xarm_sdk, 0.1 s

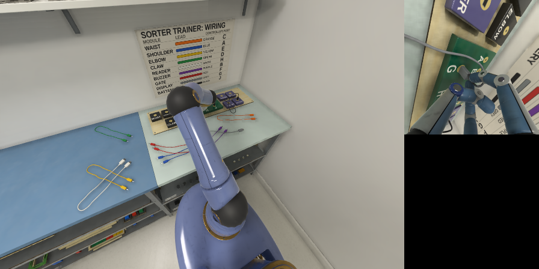R 688 -171 63, 68 0 -73, 73 -6 68, 13, tips 0 28 99, 8 0 140, -8 0 140. Base. Camera 10 117 653, 57 -28 -77, -44 -90 0
arm.set_servo_cartesian([687.5, -171.2, 62.6, 137.2, -2.5, 87.3])
arm.set_gripper_position(79)
arm.move_thumb(0.0, 27.6, 98.8)
arm.move_index(7.7, 0.1, 139.8)
arm.move_middle(-8.3, 0.4, 140.3)
base.move(0.0, 0.0, 0.0)

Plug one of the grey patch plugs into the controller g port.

arm.set_servo_cartesian([687.0, -171.9, 64.5, 137.1, -2.5, 87.2])
arm.set_gripper_position(1)
arm.move_index(-3.1, -0.2, 134.3)
arm.move_middle(1.5, 0.2, 135.0)
base.move(-0.1, 0.0, 0.0)
